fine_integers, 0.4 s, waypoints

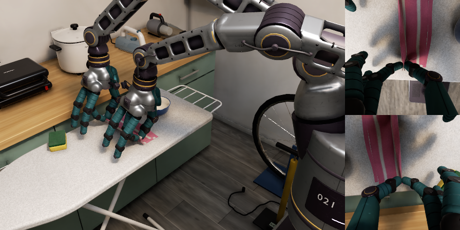R 359 -907 928, 10 5 -99, 99 -2 10, 0, tips 0 -17 230, 37 124 232, 0 9 232, -37 125 232. L 347 -697 928, 9 -16 -98, -100 2 -10, 0, tips 0 18 232, 37 -124 233, 0 -9 232, -37 -124 233. Camera 963 128 1709, -58 -59 -56, -70 71 -2
35855,-90736,92844,22115,21751,1641,0,0,-1659,22956,3685,12450,23213,0,858,23166,-3685,12476,23169,34676,-69730,92807,21449,-22139,2769,0,0,1822,23244,3685,-12423,23275,0,-940,23213,-3685,-12394,23251

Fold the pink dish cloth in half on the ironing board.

31261,-90531,96722,22172,21765,1647,0,0,414,22024,3685,12536,23207,0,-2347,21442,-3685,12435,23187,31166,-69544,95864,21480,-22211,2883,0,0,170,22491,3685,-12370,23266,0,862,22409,-3685,-12329,23258
